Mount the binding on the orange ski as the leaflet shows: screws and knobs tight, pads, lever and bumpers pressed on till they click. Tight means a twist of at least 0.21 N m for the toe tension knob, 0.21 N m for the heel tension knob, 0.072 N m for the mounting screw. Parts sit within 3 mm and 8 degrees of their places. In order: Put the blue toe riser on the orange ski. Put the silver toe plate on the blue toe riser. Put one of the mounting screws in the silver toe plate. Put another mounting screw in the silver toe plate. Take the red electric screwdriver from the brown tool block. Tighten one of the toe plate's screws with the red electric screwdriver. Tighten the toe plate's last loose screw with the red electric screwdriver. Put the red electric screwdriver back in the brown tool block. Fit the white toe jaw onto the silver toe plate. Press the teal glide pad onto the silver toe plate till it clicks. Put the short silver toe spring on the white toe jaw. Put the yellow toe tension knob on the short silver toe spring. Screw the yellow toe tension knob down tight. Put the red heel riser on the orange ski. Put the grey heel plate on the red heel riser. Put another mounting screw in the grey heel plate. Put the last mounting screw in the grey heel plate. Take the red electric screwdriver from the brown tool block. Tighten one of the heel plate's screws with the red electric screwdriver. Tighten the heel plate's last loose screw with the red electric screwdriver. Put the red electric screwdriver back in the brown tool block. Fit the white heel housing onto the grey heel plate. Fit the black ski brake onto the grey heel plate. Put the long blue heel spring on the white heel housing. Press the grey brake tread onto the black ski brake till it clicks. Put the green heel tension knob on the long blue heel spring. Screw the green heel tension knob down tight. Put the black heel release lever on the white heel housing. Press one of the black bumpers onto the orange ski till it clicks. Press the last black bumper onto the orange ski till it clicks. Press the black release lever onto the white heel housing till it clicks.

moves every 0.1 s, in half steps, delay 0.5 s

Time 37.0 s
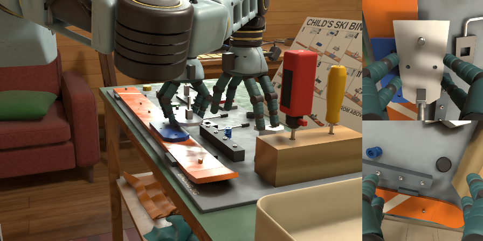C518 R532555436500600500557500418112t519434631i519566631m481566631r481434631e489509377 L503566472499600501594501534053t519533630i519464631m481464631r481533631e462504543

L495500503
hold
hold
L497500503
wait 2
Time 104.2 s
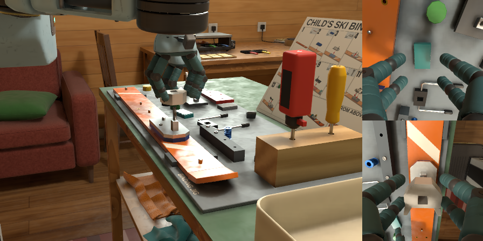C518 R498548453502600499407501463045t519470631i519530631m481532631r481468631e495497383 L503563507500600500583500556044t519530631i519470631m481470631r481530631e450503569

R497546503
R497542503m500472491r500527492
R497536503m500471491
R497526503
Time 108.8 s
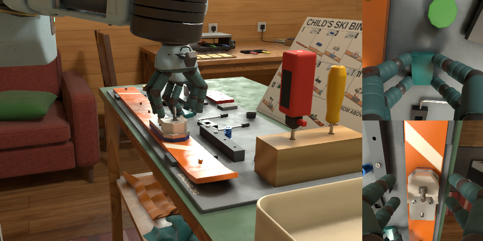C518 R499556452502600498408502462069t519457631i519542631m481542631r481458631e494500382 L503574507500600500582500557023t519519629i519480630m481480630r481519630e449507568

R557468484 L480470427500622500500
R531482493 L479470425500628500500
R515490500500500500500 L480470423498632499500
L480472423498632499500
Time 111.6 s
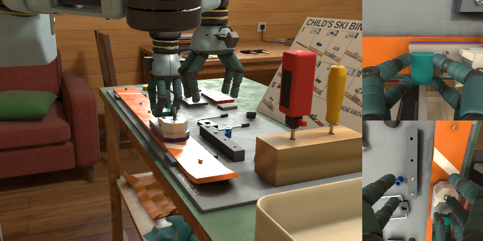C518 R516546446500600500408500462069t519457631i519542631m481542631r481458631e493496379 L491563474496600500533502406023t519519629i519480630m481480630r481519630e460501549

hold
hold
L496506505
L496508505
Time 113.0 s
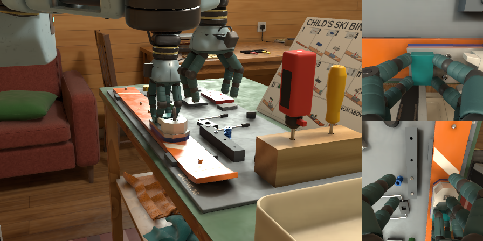C518 R516546446500600500408500462069t519457631i519542631m481542631r481458631e493496379 L491567474496600500533502406023t519519629i519480630m481480630r481519630e460503549

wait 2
R510500507500486500500 L497500503t500480492i500534481m500534481r500467482
R523500513500468500500 L497502503t500493498i500513496m500513496r500488496
R545502522500442500500 L497504503t500501500i500499500m500499500r500501500
R565502528500422500500 L496502505t500503500i500497500m500496500r500503500
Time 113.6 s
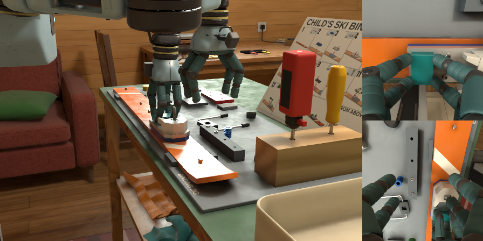C518 R517546446500600500408500462069t519457631i519542631m481542631r481458631e493496379 L491566474496600500533502406023t519519629i519480630m481480630r481519630e460503549

R574502531500410500500 L497480511500496500500i500497500r500503500
R576502532500406500500 L496458526501490498500t500500499i500501500m500501500r500499500
R565500528501420498500 L492452567501474498500m500501500r500499500
R549500523501436498500 L485462610501456498500t500500501i500501500m500500501r500500501
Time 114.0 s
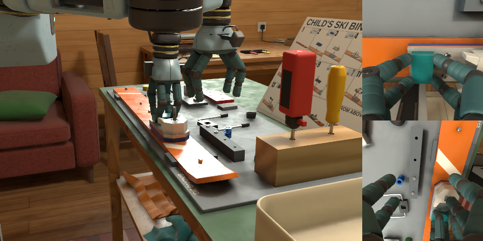C518 R519546447500600500412500453069t519457631i519542631m481542631r481458631e493496380 L491566474495600500533502406024t519520630i519479630m481480630r481520630e460502549

R531500516501460498500e497494491 L482480647502440499500t500501501i500499500r500502500
L480496668502430499500t500502501m500498500e450486587
L481506678502424499500m500499500
L481510680502422499500t500501501r500501500
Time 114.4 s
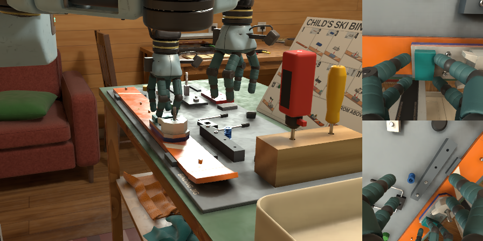C518 R530546451499600500442499419069t519457631i519542631m481542631r481458631e497496387 L491562475496600500536502407028t519522629i519477631m481477630r481522630e460501550

L480512682502422499500i500499500
R497502503 L478512683504422501500
L479514684502422501500
L479514684502422499500
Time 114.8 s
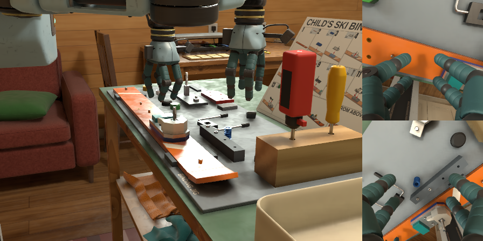C518 R535546453499600500461500408069t519457631i519542631m481542631r481458631e499495391 L488559500498600499566501425030t519523630i519477631m481476631r481523631e449498571

L479514678502424499500
L480512669502430499500
L482510641502440501500
L486508609502454501500
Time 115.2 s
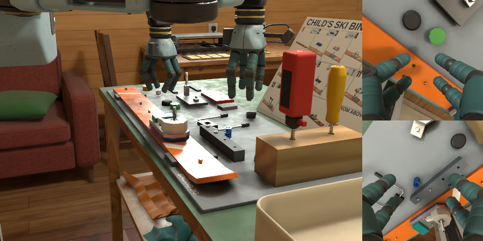C518 R535546453500600500462500408069t519457631i519542631m481542631r481458631e499494391 L486560524499600499589501454031t519524631i519476631m481476631r481524631e435498584

L492506569502472501500
hold
hold
L498504508500498500500
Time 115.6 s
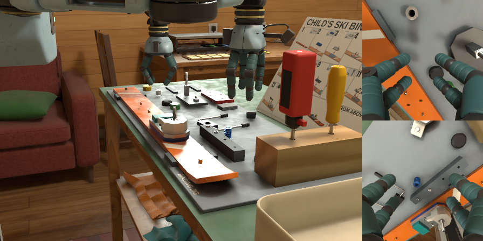C518 R535546453500600500462500408069t519457631i519542631m481542631r481458631e499494391 L484561550500600499600500492031t519524631i519476631m481476631r481524631e417498593

hold
hold
L498518501
L498534501
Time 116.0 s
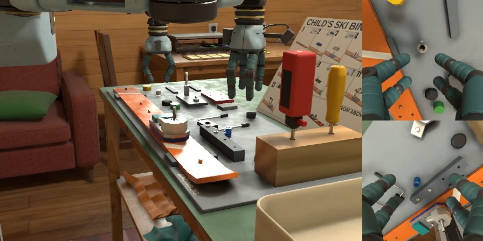C518 R535546453500600500462500408069t519457631i519542631m481542631r481458631e499494391 L483562561500600500600500508031t519524631i519476631m481476631r481524631e411498595

L498550501
L498556501
L498552501e536508490
L498542501
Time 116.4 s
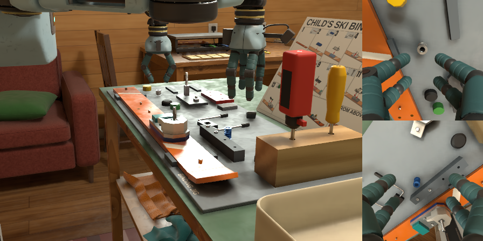C518 R535546453500600500462500408069t519457631i519542631m481542631r481458631e499494391 L483562561500600500600500508031t519524631i519476631m481476631r481524631e410498595

L498528501
hold
hold
Lt500495500i500504500m500505500r500496500
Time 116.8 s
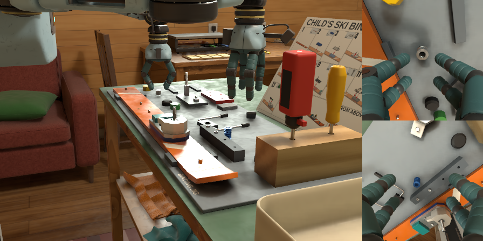C518 R535546453500600500462500408069t519457631i519542631m481542631r481458631e499494391 L483570561499600500600501508031t519524631i519476631m481476631r481524631e412500595

hold
Lt500495500
Lt500495500i500504500m500505500r500496500
Lt500495500i500504500m500505500r500496500
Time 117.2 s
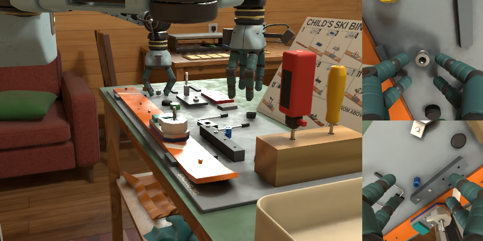C518 R535546453500600500462500408069t519457631i519542631m481542631r481458631e499494391 L483573561500600500600500508031t519524631i519476631m481476631r481524631e412500594

Lt500495500r500496500
Lt500495500i500504500m500505500r500496500
Lt500499499i500501500m500505500r500496500
Li500499500r500496500
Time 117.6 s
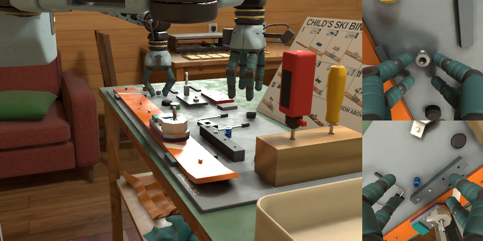C518 R535546453500600500462500408069t519457631i519542631m481542631r481458631e499494391 L483573561500600500600500508023t519519631i519480631m481481631r481520631e412500594

Lt500500499m500505500r500496500
Lm500505500r500496500
Lt500501500r500496500
Lm500505500r500496500
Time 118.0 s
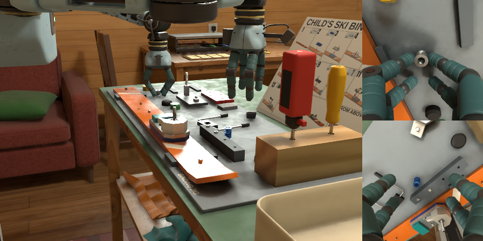C518 R535546453500600500462500408069t519457631i519542631m481542631r481458631e499494391 L483573561500600500600500508015t519514632i519482631m481487631r481515631e412500594

Lr500496500
Lr500496500
Li500501500m500501500r500500501
Lt500496499i500507498m500507497r500494497
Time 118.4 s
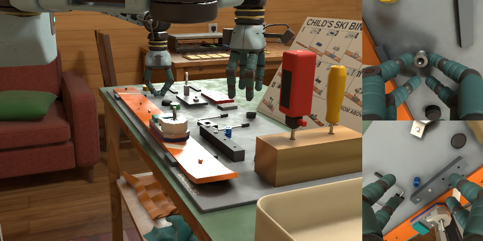C518 R535546453500600500462500408069t519457631i519542631m481542631r481458631e499494391 L483573561500600500600500508017t519514631i519481631m481492631r481511631e412500594

Lt500496500i500504500m500502500r500496500
Lt500498501i500501501
Lt500498499i500505498m500506497r500494497
Lt500494497i500512495m500513493r500488494
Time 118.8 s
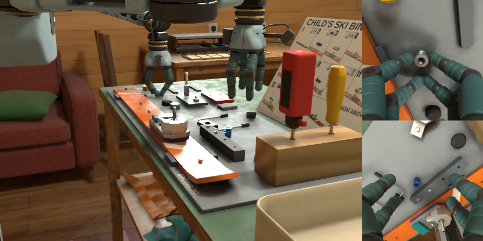C518 R535546453500600500462500408069t519457631i519542631m481542631r481458631e499494391 L483573561500600500600500508018t519515631i519481631m481494631r481508631e412500594

Lt500491495i500517493m500518490r500484491
Li500515494m500516491
Lt500491497m500517492r500484492
hold
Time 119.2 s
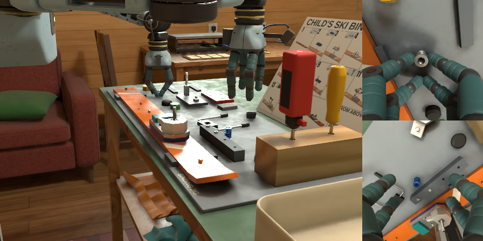C518 R535546453500600500462500408069t519457631i519542631m481542631r481458631e499494391 L483573561500600500600500508015t519514631i519482631m481494632r481507632e412500594

L498504501t500495499i500510497m500512495r500489495
L498504499t500497499i500505498m500508496r500493497
hold
Lm500508496
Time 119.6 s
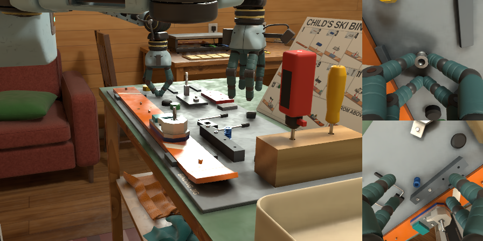C518 R535546453500600500462500408069t519457631i519542631m481542631r481458631e499494391 L483573561500600500600500508012t519513630i519484630m481496631r481506631e412500594

hold
hold
L499486502
L499468498500504500500
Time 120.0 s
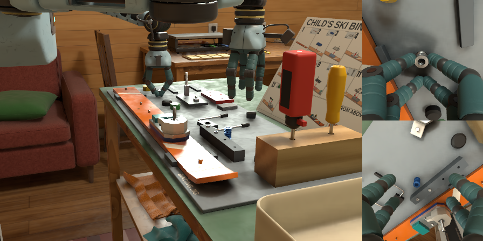C518 R535546453500600500462500408069t519457631i519542631m481542631r481458631e499494391 L483573561500600500600500508013t519513631i519484630m481495631r481507631e412500594

L501444475500522500500
L506430445500546500500
L512438405500578500500
L516454371500606500500t500496499i500508498m500510496r500490496
L519470349498626499500t500495498i500510497m500511494r500489495
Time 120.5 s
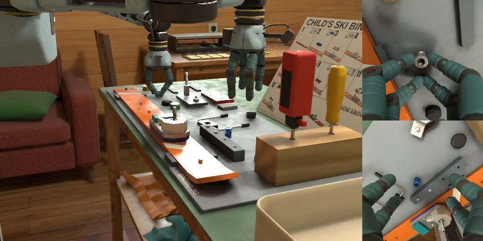C518 R535546453500600500462500408069t519457631i519542631m481542631r481458631e499494391 L483573561500600500600500508013t519513630i519484630m481495631r481507631e412500594

L520476339498634499500t500493497i500511496m500513493r500487494e646488427
L519478334498638501500t500492497i500512496m500514493r500486493
L518480332500638500500t500491497i500514495m500516492r500484492
L518480332498640499500t500491496i500515494m500516491
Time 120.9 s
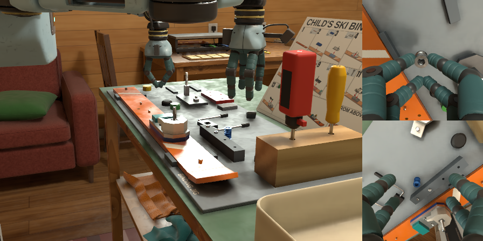C518 R535546453500600500462500408069t519457631i519542631m481542631r481458631e499494391 L484563554500600501599500489013t519513630i519484630m481495631r481507631e414498594

L518480332498640499500
L520480332498640499500r500483492
L520480332498640499500t500497499i500506498r500484492
L518480330498640499500t500503504i500496504m500499501r500498501
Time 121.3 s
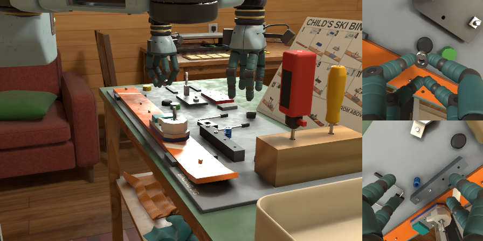C518 R535546453500600500462500408069t519457631i519542631m481542631r481458631e499495391 L487559530500600501570501428012t519513630i519484630m481496631r481507631e430497588

L518480332498638499500i500497504r500498500
L517480340498632499500t500501503i500498503
L513482354496622499500t500497501i500502502
L511486382496598499500t500495500i500504501m500502499
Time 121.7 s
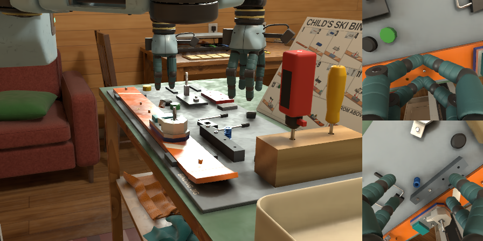C518 R535546453500600500462500408069t519457631i519542631m481542631r481458631e499495391 L491555503500600501502501400000t519506627i519494627m481497630r481506631e447496573

L505490414496574499500i500504500
L503494449498544499500t500496498i500506497m500508496r500491496
Lt500493497i500510495m500511495r500488495
Lt500491495i500514493m500515492r500484492
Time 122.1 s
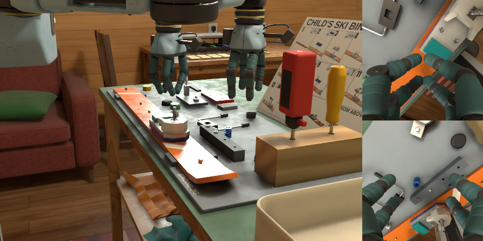C518 R535546453500600500462500408069t519457631i519542631m481542631r481458631e499495391 L494552477499600501434501425002t519509631i519491630m481494632r481507632e460494552

Lt500489494i500516491m500518490r500481490
hold
Lt500490495i500516492
L496502507i500515492m500517491r500482491
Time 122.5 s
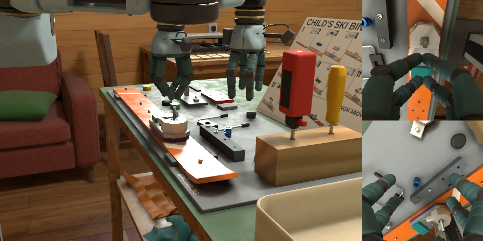C518 R535546453500600500462500408069t519457631i519542631m481542631r481458631e499494391 L496550460499600501407500464000t519506631i519493631m481494632r481507632e464493536

L497502524498486499500t500497497i500508495m500509494r500490494
L496502547496468499500t500510500i500494499m500493498r500506498
L495504584496440499500t500518501i500484501m500483500r500517500
L492504617494416498500t500518501i500483501m500482500r500518500
L491506646494396500500t500512501i500486501m500486501
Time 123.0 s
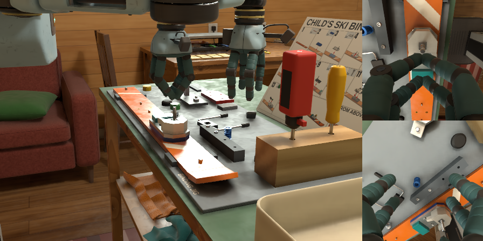C518 R535546453500600500462500408069t519457631i519542631m481542631r481458631e499495391 L496550460499600500406500466000t519504630i519494631m481495631r481506632e464493536

L490506662491382501500
L489506672491374503500
L489508674490372505500
L488508676489370507500
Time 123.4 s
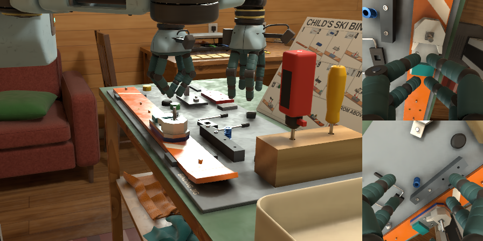C518 R535546453500600500462500408069t519457631i519542631m481542631r481458631e499495391 L496550467500600499414500448013t519516631i519486631m481487630r481513631e463494542

L488508676489370509500
L488508678488370511500
L488508678488372511500
L488508678488372513500
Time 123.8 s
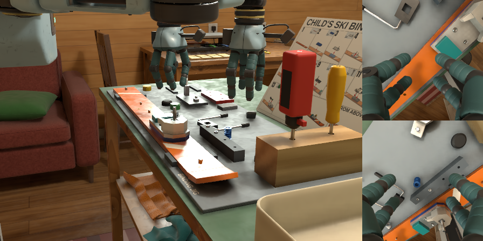C518 R535546453500600500462500408069t519457631i519542631m481542631r481458631e499495391 L495550494503600494468495405031t519524631i519476631m481476631r481524631e451495569

L490506677488372513500
L488508676487372515500e439490529
L488508676487372517500
L488508676486372519500
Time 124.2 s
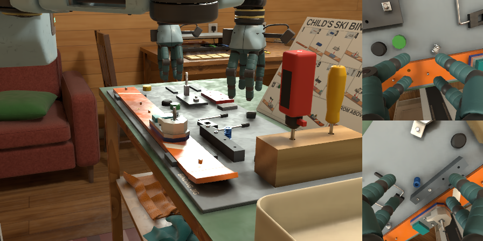C518 R535546453500600500462500408069t519457631i519542631m481542631r481458631e499495391 L494551517504599490528489405032t519524631i519476631m481476631r481524631e438496582

L489508674486374519500
L490518662486384519500
L490532643488398517500
L494548603492426512500
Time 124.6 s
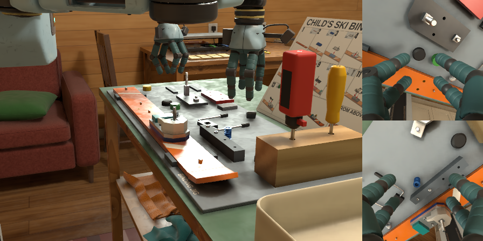C518 R535546453500600500462500408069t519457631i519542631m481542631r481458631e499495391 L493552544505599485582487445032t519524631i519476631m481476631r481524631e421497592

L495556563496456507500
L498546529
hold
hold
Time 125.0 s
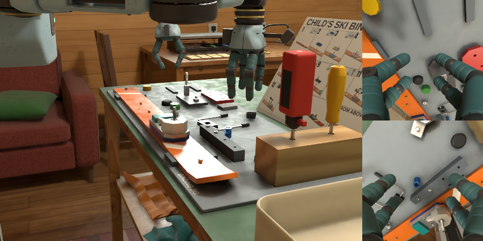C518 R535546453500600500462500408069t519457631i519542631m481542631r481458631e499495391 L492553570506598481600495508032t519524631i519476631m481476631r481524631e410497595

hold
hold
L499504502500500500500
R496502507t500506500i500495500m500494500r500506500
